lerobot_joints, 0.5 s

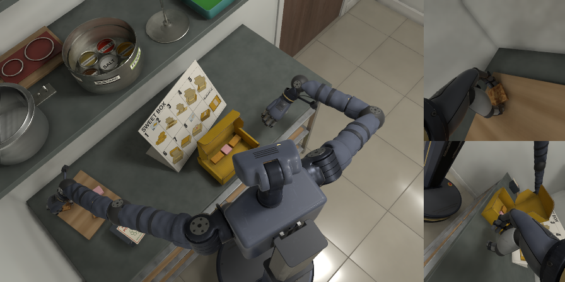R joints 38 70 -47 102 116 -72 -97, 432 -290 922, 19 16 -97, -34 94 9, 27, tips 15 26 124, 21 68 125, 4 68 125, -13 68 121, -27 70 109. L joints 72 44 -104 17 77 -47 63, 592 700 844, 0 0 -100, -27 -96 0, 50, tips 14 -13 124, 24 -77 125, 6 -80 125, -10 -40 66, -21 -39 60. Torso joints 722. Base. Camera -224 241 2392, 43 -15 -89, -48 -87 -9
{"right_j1.pos": 37.7, "right_j2.pos": 70.4, "right_j3.pos": -46.9, "right_j4.pos": 101.8, "right_j5.pos": 116.1, "right_j6.pos": -72.2, "right_j7.pos": -96.8, "right_grip.pos": 28, "right_thumb_x.pos": 15.2, "right_thumb_y.pos": 25.8, "right_thumb_z.pos": 124.2, "right_index_x.pos": 20.8, "right_index_y.pos": 67.8, "right_index_z.pos": 124.9, "right_middle_x.pos": 4.1, "right_middle_y.pos": 67.8, "right_middle_z.pos": 124.9, "right_ring_x.pos": -12.8, "right_ring_y.pos": 68.2, "right_ring_z.pos": 121.4, "right_little_x.pos": -27.3, "right_little_y.pos": 70.2, "right_little_z.pos": 109.0, "left_j1.pos": 71.5, "left_j2.pos": 44.3, "left_j3.pos": -103.8, "left_j4.pos": 16.7, "left_j5.pos": 77.4, "left_j6.pos": -47.5, "left_j7.pos": 63.4, "left_grip.pos": 52, "left_thumb_x.pos": 14.5, "left_thumb_y.pos": -13.4, "left_thumb_z.pos": 124.5, "left_index_x.pos": 23.7, "left_index_y.pos": -77.2, "left_index_z.pos": 125.2, "left_middle_x.pos": 5.9, "left_middle_y.pos": -80.0, "left_middle_z.pos": 125.2, "left_ring_x.pos": -10.1, "left_ring_y.pos": -40.3, "left_ring_z.pos": 66.3, "left_little_x.pos": -21.2, "left_little_y.pos": -38.6, "left_little_z.pos": 59.7, "t1.pos": 721.9, "forward.pos": 0.0, "left.pos": 0.0, "turn_left.pos": 0.0}

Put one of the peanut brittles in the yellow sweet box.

{"right_j1.pos": 37.8, "right_j2.pos": 70.3, "right_j3.pos": -46.9, "right_j4.pos": 101.9, "right_j5.pos": 115.9, "right_j6.pos": -72.2, "right_j7.pos": -96.5, "right_grip.pos": 28, "right_thumb_x.pos": 15.3, "right_thumb_y.pos": 25.0, "right_thumb_z.pos": 124.3, "right_index_x.pos": 20.8, "right_index_y.pos": 67.9, "right_index_z.pos": 124.9, "right_middle_x.pos": 4.1, "right_middle_y.pos": 67.9, "right_middle_z.pos": 124.9, "right_ring_x.pos": -12.7, "right_ring_y.pos": 67.8, "right_ring_z.pos": 121.4, "right_little_x.pos": -27.4, "right_little_y.pos": 70.3, "right_little_z.pos": 109.0, "left_j1.pos": 71.1, "left_j2.pos": 43.8, "left_j3.pos": -103.5, "left_j4.pos": 15.5, "left_j5.pos": 77.8, "left_j6.pos": -47.4, "left_j7.pos": 63.0, "left_grip.pos": 32, "left_thumb_x.pos": 15.4, "left_thumb_y.pos": -13.9, "left_thumb_z.pos": 124.5, "left_index_x.pos": 23.8, "left_index_y.pos": -76.0, "left_index_z.pos": 125.3, "left_middle_x.pos": 5.9, "left_middle_y.pos": -70.6, "left_middle_z.pos": 125.1, "left_ring_x.pos": -10.1, "left_ring_y.pos": -40.3, "left_ring_z.pos": 66.5, "left_little_x.pos": -21.0, "left_little_y.pos": -38.6, "left_little_z.pos": 59.6, "t1.pos": 721.7, "forward.pos": 0.0, "left.pos": 0.0, "turn_left.pos": 0.0}
